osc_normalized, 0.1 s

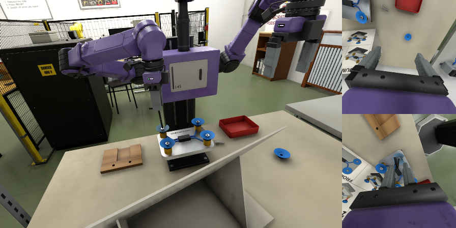R 398 -202 1011, 0 0 -100, -94 33 0, 24. L 543 136 1123, 0 0 -100, 0 100 0, 94. Camera 898 -253 1254, -85 16 -49, 22 97 -7

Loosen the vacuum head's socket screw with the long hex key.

[-0.051, 0.009, 0.013, 0.000, 0.000, 0.000, 0.49, 0.000, 0.000, 0.000, 0.000, 0.000, 0.000, -1.00]
